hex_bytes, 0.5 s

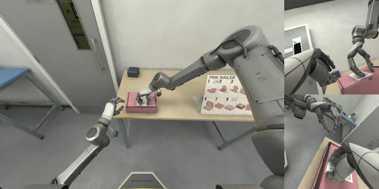R 15 546 452, 6 100 -6, -98 7 18, 31, tips 15 28 134, 25 74 135, 7 75 135, -11 74 131. L -133 492 398, 39 53 75, 0 82 -58, 20, tips 16 -32 134, 25 -69 135, 6 -68 135, -12 -69 131. Base. Head 0 45. Camera 638, 0 71 71, 100 0 0

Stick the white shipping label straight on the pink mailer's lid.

62F9AA7B6800800800AF48008008008008008008008008008008008007F97FC7FB800800800CE6800800800800800800800800800800800800800800800800800
